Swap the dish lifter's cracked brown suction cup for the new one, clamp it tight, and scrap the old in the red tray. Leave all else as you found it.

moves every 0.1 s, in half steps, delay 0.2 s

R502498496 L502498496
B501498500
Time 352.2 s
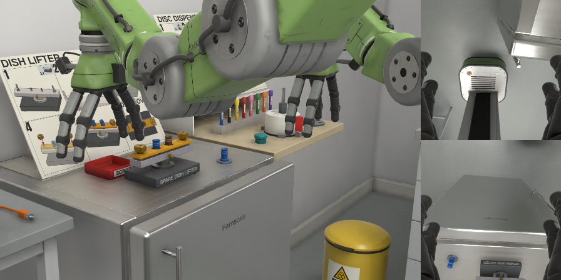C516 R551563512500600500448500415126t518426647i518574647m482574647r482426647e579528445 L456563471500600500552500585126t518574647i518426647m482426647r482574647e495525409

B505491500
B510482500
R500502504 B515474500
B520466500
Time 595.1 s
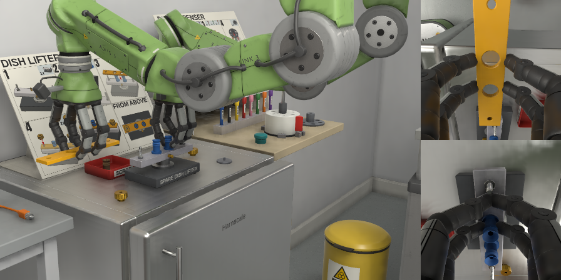C516 R478586559499600500580500440000t518496645i518506645m482512645r482487645e550544539 L438574500500600500420500560026t518520646i518479646m482479646r482521646e502534463

R501498498t500481501i500517501m500511501r500491501
R501496498t500482502i500518502m500513501r500489501
R501488498m500513502r500489502
R502478501m500506501r500494501
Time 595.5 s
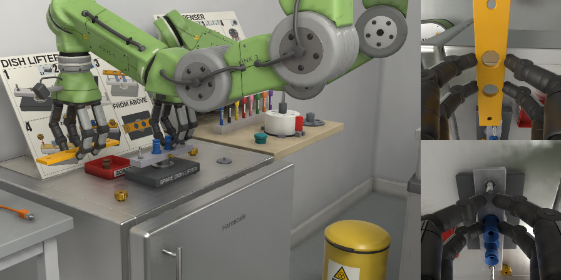C516 R478586559500600500580500440020t518481646i518517646m482519646r482481646e550544538 L438574500500600500420500560026t518520646i518479646m482479646r482521646e502534463

R504466502m500501500r500499500
R504458502
R500456500r500501500
R500472500m500499500
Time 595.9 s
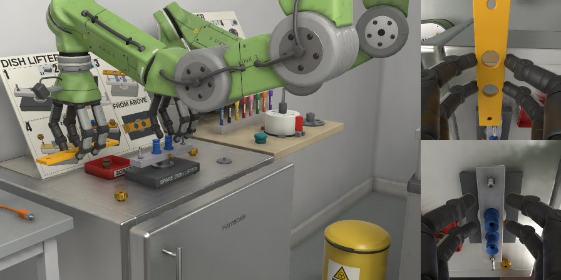C516 R478580560499600500580501440031t518476647i518524646m482525647r482476646e550541539 L438574500500600500420500560026t518520646i518479646m482479646r482521646e502534463

hold
hold
R503498499
hold
Rt500498500i500502500m500502500r500498500
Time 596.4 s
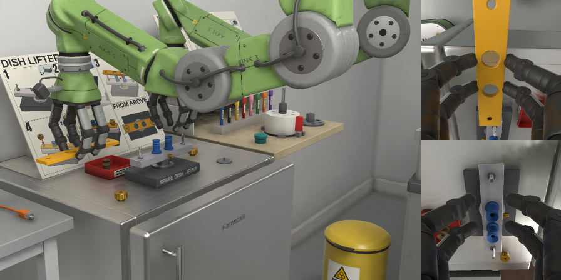C516 R478576560499600500580500440031t518476647i518524646m482524647r482476647e549538539 L438574500500600500420500560026t518520646i518479646m482479646r482521646e502534463

R503498504500496500500 L505498503
R505498507500490500500e503488504 L508498506e499502502
R507496513500484500500 L511498513
R508494518500480500500 L515498519
R510496524500474500500 L519500524
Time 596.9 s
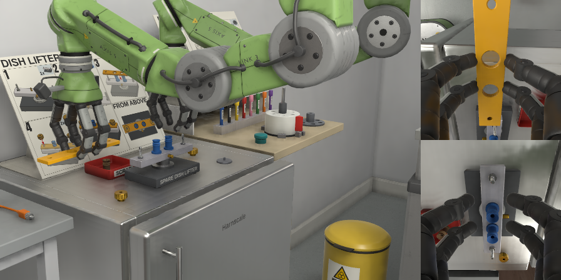C516 R478576561500600500583500444035t518475647i518525646m482526647r482474647e549536540 L439574501500600500420500560026t518520646i518479646m482479646r482521646e503534463

R510494528500468500500 L522498527
R512494529500468500500 L522498530
R511492531502468501500 L521498529
R511492531502468501500 L521498529
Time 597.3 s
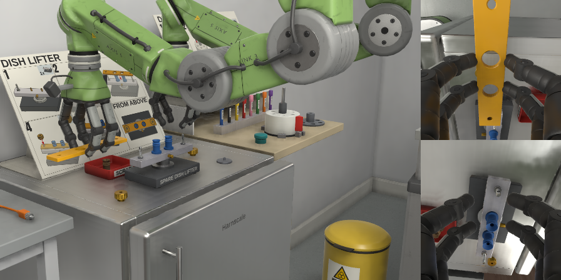C516 R480575566500600500593500463035t518475647i518526646m482526647r482474647e550534541 L443574506500600500420500560026t518520646i518479646m482479646r482521646e504535465

R511494531500468500500 L521498529
R510494532500468500500 L523498528
R508494532500466500500 L522498527
R509494530500466500500 L520498527t500480492i500532485
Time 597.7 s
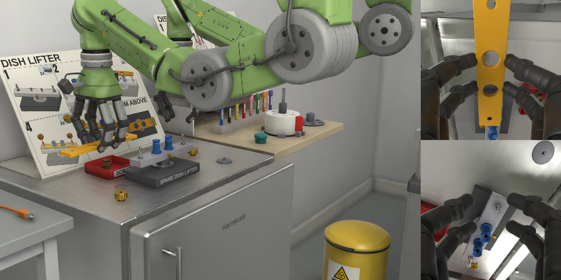C516 R482574573500600500599500486035t518475647i518526646m482526647r482474647e550532544 L447574513500600500420500560026t518520646i518479646m482479646r482521646e505535468

R507496524500468500500 L520498527
R506498519502468501500 L521498525
R504500514502468501500 L522498527
R504504514500468500500 L522498527
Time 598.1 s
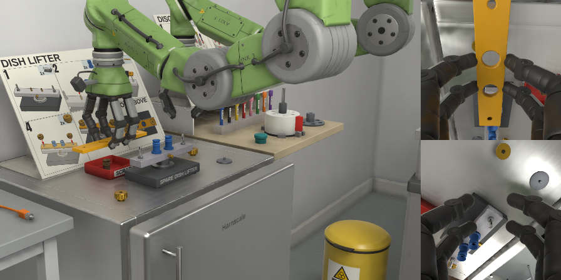C516 R483573579500600499599500511035t518475647i518526646m482526647r482474647e550530546 L451574519500600500420500560026t518521646i518479646m482479646r482521646e506535470

R503504515500468500500 L522498527
R501504514502468501500 L519498528
R501504514502468501500 L519496528
R503504515500468500500 L523498526
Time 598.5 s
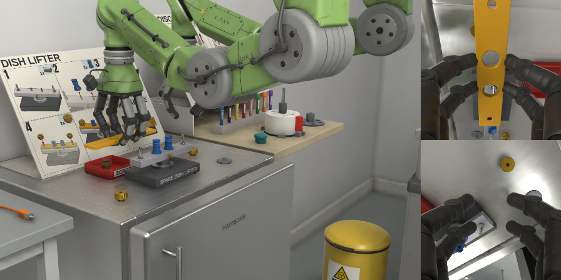C516 R484574583500600500594500535035t518475647i518526646m482526647r482474647e550529547 L455574526500600500420500560026t518521646i518479646m482479646r482521646e507535473

R503504515500468500500 L523498524
R504504514500468500500 L523498526
R501504514500468500500 L523500526
R501504514502468501500 L523500526
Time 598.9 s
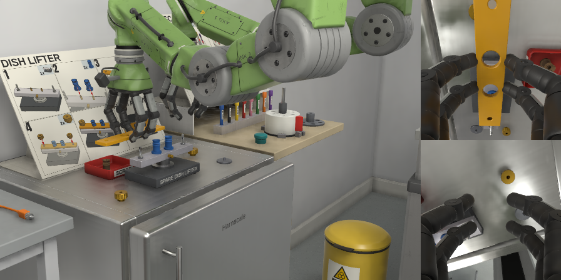C516 R484575586500600500582500557035t518475647i518526646m482526647r482474647e550528549 L460574532500600500420500560026t518521646i518479646m482479646r482521646e508535476

R502506513502468501500 L522498527
R504506514500468500500 L522496527
R503504515500468500500 L523496526
R501502514500468500500 L522496527
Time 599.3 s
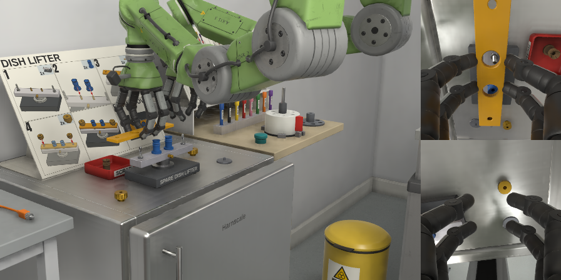C516 R484577590500600500566500575035t518474647i518526646m482526647r482474647e549527551 L464574538500600500420500560026t518521646i518479646m482479646r482521646e509535479

R502502513500468500500 L523498528
R502504513500466500500 L523500528
R503508511501468503500 L522502527
R502520508501476503500 L518506526
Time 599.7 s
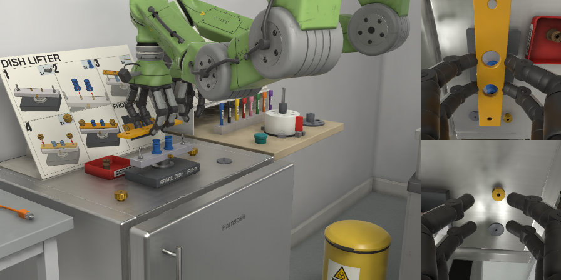C516 R484578593501600500545500589035t518475647i518526646m482526647r482474647e548526552 L469574545500600500420500560026t518521646i518479646m482479646r482521646e509534483

R501536507500482500500 L515508524
R500550504 L511510517
R502556501 L509510514
R504544497 L506512506
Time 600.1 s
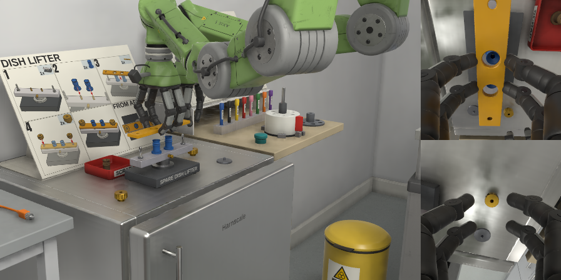C516 R484584596500600499529501596035t518475647i518526646m482526647r482474647e548528553 L472576551500600499420500560026t518521646i518479646m482479646r482521646e510534487

R502526496 L503508499
R502512496 L502504496
hold
hold
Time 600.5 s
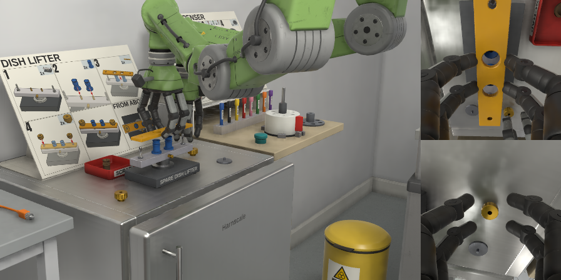C516 R484593596500600499530501596035t518475647i518526646m482526647r482474647e549531553 L473578552500600500420500560026t518521646i518479646m482479646r482521646e510535487

hold
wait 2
L500498496
hold
L500498496
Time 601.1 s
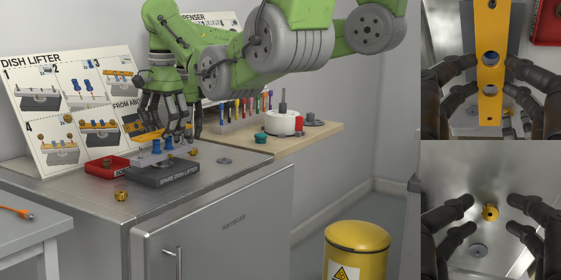C516 R484593596500600500530500595035t518475647i518526646m482526647r482474647e549531553 L473578552500600500420500560026t518521646i518479646m482479646r482521646e510535487

hold
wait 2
L499500497
L499502497
L499504497
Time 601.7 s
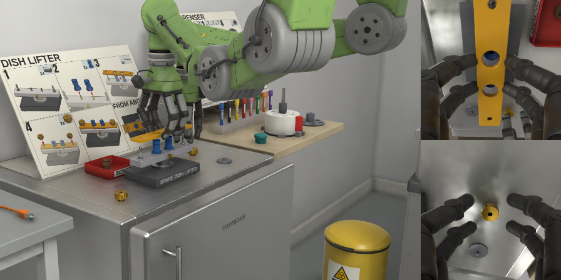C516 R484593596500600500530500595035t518475647i518526646m482526647r482474647e549531553 L473579552500600500420500560026t518521646i518479646m482479646r482521646e510535487

L500504496
L502504496
L502504496
hold
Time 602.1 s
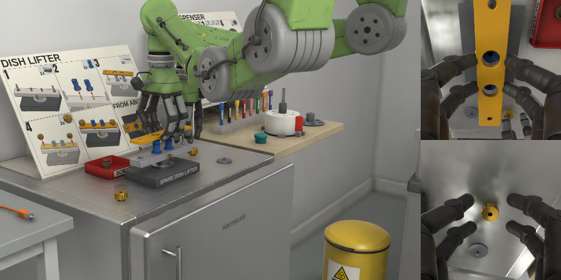C516 R484593596500600500530500595035t518475647i518526646m482526647r482474647e549531553 L472580552500600500420500560026t518521646i518479646m482479646r482521646e510536487

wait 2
L503500499
hold
L501502498
L502502496
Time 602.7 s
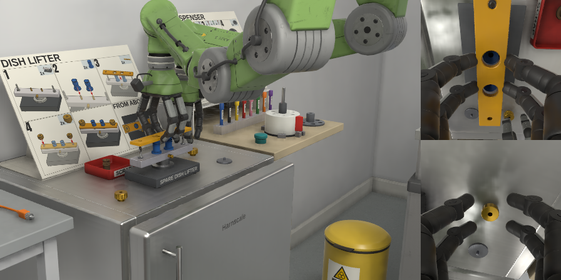C516 R484593596500600500530500595035t518475647i518526646m482526647r482474647e549531553 L473580552500600500420500560026t518521646i518479646m482479646r482521646e510536487

L502502496
L502502496
L501502498
L501502498
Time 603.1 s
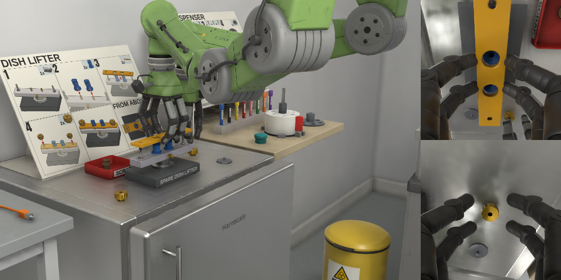C516 R484593596500600500530500595035t518475647i518526646m482526647r482474647e549531553 L473581552500600500420500560026t518521646i518479646m482479646r482521646e510537486

L502504496
L502506496
L502504496
L499502497
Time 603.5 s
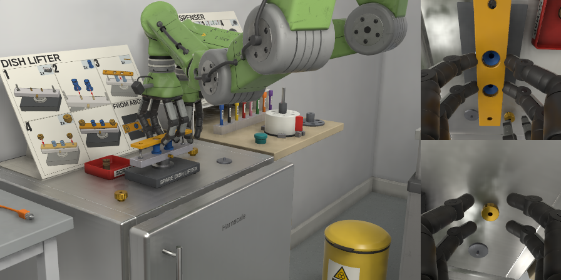C516 R484593596500600500530500595035t518475647i518526646m482526647r482474647e549531553 L473582552500600500420500560026t518521646i518479646m482479646r482521646e510537486

L499504497
L502504496
L502504496
L501506498
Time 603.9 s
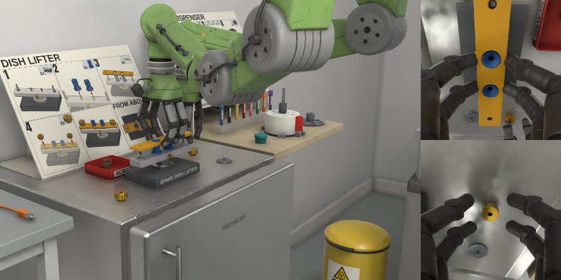C516 R484593596500600500530500595035t518475647i518526646m482526647r482474647e549531553 L473583552500600500420500560026t518521646i518479646m482479646r482521646e510538486

L501506498
L501506498
L501504498
L501504498
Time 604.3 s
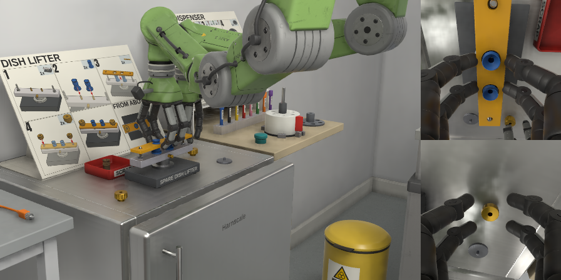C516 R484593596500600500530500595035t518475647i518526646m482526647r482474647e549531553 L473585552500600500420500560026t518521646i518479646m482479646r482521646e510538486

L501506498
L501506498
L502504496
L502504496
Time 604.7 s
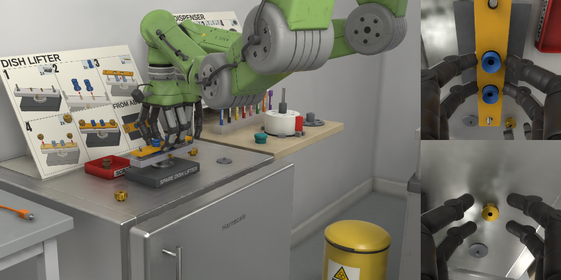C516 R484593596500600500530500595035t518475647i518526646m482526647r482474647e549531553 L473586552500600500420500560026t518521646i518479646m482479646r482521646e510539486

L502506496
L501506498
L502498496
hold
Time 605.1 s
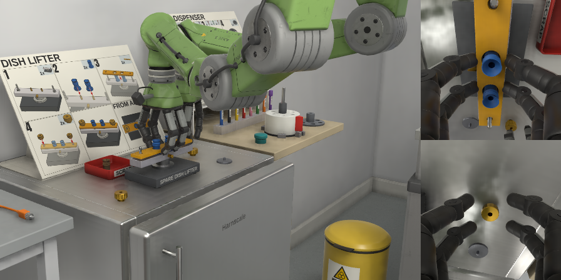C516 R484593596500600500530500595035t518475647i518526646m482526647r482474647e549531553 L473588552500600500420500560026t518521646i518479646m482479646r482521646e511539486

hold
hold
hold
hold
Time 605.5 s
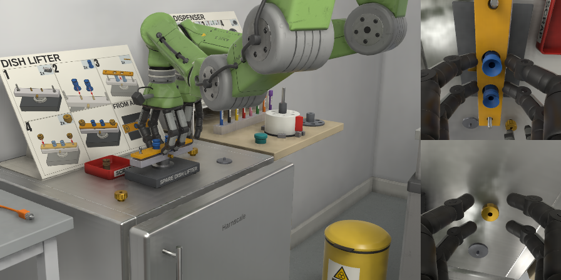C516 R484593596500600499530500595035t518475647i518526646m482526647r482474647e549531553 L473587552500600500420500560026t518521646i518479646m482479646r482521646e511539486

Lt500483494i500524490m500524490r500476490
L501498498t500494499i500508498m500509498r500491498
Lt500501500i500499500m500499500r500501500
Lt500501500i500499500m500499500r500501500
Lt500502500i500499500m500499500r500501500
Lt500502500i500498500m500498500r500501500
Lt500505500i500495500m500495500r500505500
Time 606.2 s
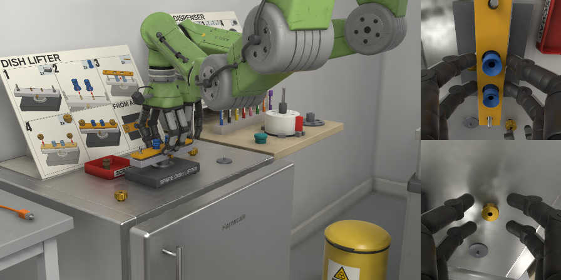C516 R484593596500600500530500595035t518475647i518526646m482526647r482474647e549531553 L473587552500600500420500560031t518524647i518477646m482477646r482523647e511539486

Lt500506500i500494500m500493500r500507500
Lm500495500
Lr500503500
hold
L502496496
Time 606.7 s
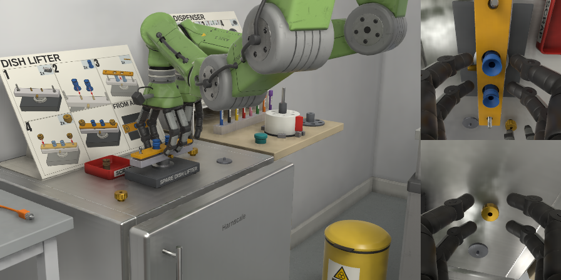C516 R484593596500600500530500595035t518475647i518526646m482526647r482474647e549531553 L473587552500600500420500560042t518530647i518471646m482471647r482530647e511539486

hold
L501492498
L502486496
L502474496
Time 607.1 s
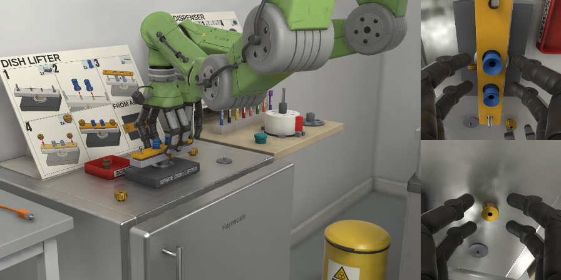C516 R484593596500600500530500595035t518475647i518526646m482526647r482474647e549531553 L473587552500600500420500560043t518530647i518471646m482471647r482530647e511539486

L500466496
L499474497
hold
hold
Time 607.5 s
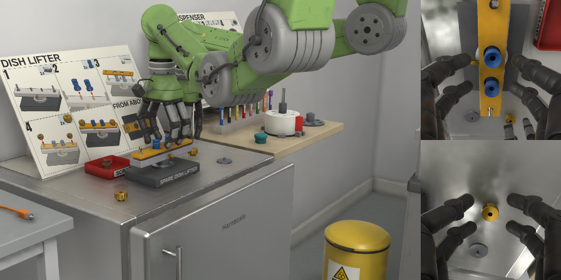C516 R484593596500600499530500595035t518475647i518526646m482526647r482474647e549531553 L473581551500600500420500560043t518530647i518471646m482471647r482530647e510537486

Re496510503 L499488497t500497500i500502500m500503500r500497500e495504504
L498476495t500496499i500505499m500505499r500495499
R501500498 L498462492t500489497i500515496m500516496r500484496
R501500498 L495458488500498500500t500498500i500502500m500502500r500498500
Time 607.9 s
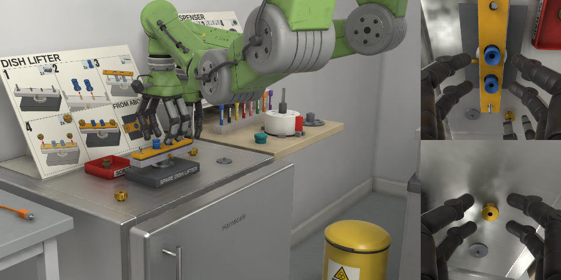C516 R484593596500600500530500595035t518475647i518526646m482526647r482474647e549533553 L473580551500600500420500560041t518529647i518471646m482472647r482529647e510537486

R501502498 L495470484500486500500t500501501i500498501m500497501r500502501
R501502498 L495484479500472500500m500493502
R501504498 L495496475500466500500
R501504498 L494502474498466499500t500501500
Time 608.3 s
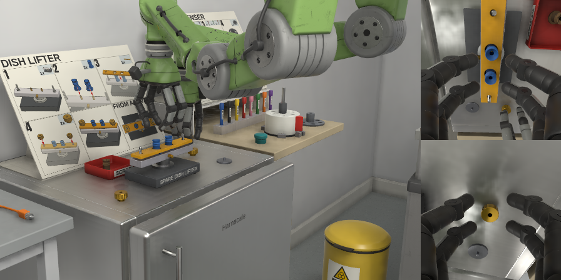C516 R484594596500600499530500595035t518475647i518526646m482526647r482474647e549533553 L471573549499600500416499554033t518525646i518476646m482476646r482524646e510535485

R501502498 L492504473498466499500
R501502498 L491502475500466500500
R502504496 L493502476500466500500
R502504496 L493500476500466500500
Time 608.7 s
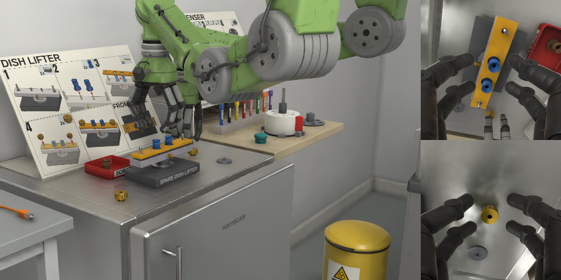C516 R484595596500600499530500595035t518475647i518526646m482526647r482474647e549533553 L470573544500600500405500530036t518526647i518474646m482474646r482526646e510537482

R502504496 L494498474500468500500
R501502498 L494498474500468500500
R501502498 L495498472500466500500
R501504498 L494500469498466499500
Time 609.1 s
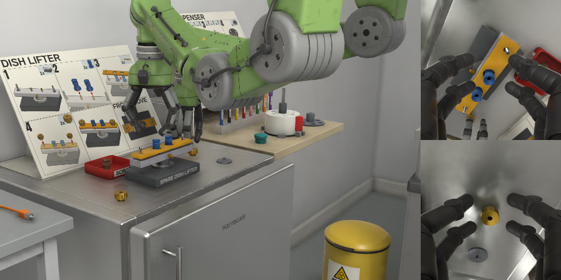C516 R484596596500600499530500595035t518475647i518526646m482526647r482474647e549534553 L468573538499600500400499503036t518526647i518474646m482474646r482526646e510538479

R501504498 L495498472500466500500
R501504498 L494500474500466500500
R504504497 L494502474500466500500
L495502475500468500500
